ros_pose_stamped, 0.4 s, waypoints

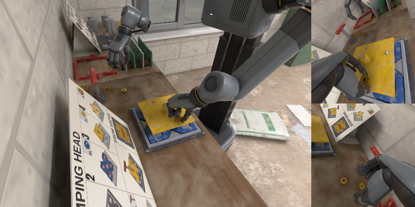R 528 -255 916, 0 0 -100, 96 26 0, 45, tips 17 16 124, 26 78 125, 6 78 125, -15 78 121. L 543 133 865, 1 0 -100, -32 95 -1, 10, tips 17 -28 123, 25 -64 124, 6 -45 63, -14 -43 56. Camera 906 402 1324, -51 -55 -66, -75 66 2
right_pose: {position: {x: 0.5280, y: -0.2545, z: 0.9157}, orientation: {x: -0.607, y: -0.795, z: 0.002, w: 0.000}}
right_gripper: {position: 0.0454}
right_thumb: {thumb_x: 0.0170, thumb_y: 0.0158, thumb_z: 0.1237}
right_index: {index_x: 0.0264, index_y: 0.0777, index_z: 0.1246}
right_middle: {middle_x: 0.0056, middle_y: 0.0778, middle_z: 0.1248}
right_ring: {ring_x: -0.0154, ring_y: 0.0783, ring_z: 0.1209}
left_pose: {position: {x: 0.5426, y: 0.1328, z: 0.8648}, orientation: {x: -0.162, y: 0.987, z: -0.003, w: 0.003}}
left_gripper: {position: 0.0097}
left_thumb: {thumb_x: 0.0175, thumb_y: -0.0284, thumb_z: 0.1228}
left_index: {index_x: 0.0251, index_y: -0.0643, index_z: 0.1244}
left_middle: {middle_x: 0.0056, middle_y: -0.0451, middle_z: 0.0634}
left_ring: {ring_x: -0.0136, ring_y: -0.0431, ring_z: 0.0564}

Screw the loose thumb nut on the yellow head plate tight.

right_pose: {position: {x: 0.5282, y: -0.2550, z: 0.9147}, orientation: {x: -0.607, y: -0.795, z: 0.001, w: 0.001}}
right_gripper: {position: 0.0458}
right_thumb: {thumb_x: 0.0171, thumb_y: 0.0159, thumb_z: 0.1237}
right_index: {index_x: 0.0262, index_y: 0.0777, index_z: 0.1246}
right_middle: {middle_x: 0.0056, middle_y: 0.0780, middle_z: 0.1248}
right_ring: {ring_x: -0.0155, ring_y: 0.0785, ring_z: 0.1209}
left_pose: {position: {x: 0.5426, y: 0.1293, z: 0.8654}, orientation: {x: 0.068, y: 0.998, z: -0.002, w: 0.003}}
left_gripper: {position: 0.0000}
left_thumb: {thumb_x: 0.0194, thumb_y: -0.0430, thumb_z: 0.1188}
left_index: {index_x: 0.0241, index_y: -0.0508, index_z: 0.1199}
left_middle: {middle_x: 0.0056, middle_y: -0.0451, middle_z: 0.0632}
left_ring: {ring_x: -0.0135, ring_y: -0.0433, ring_z: 0.0564}
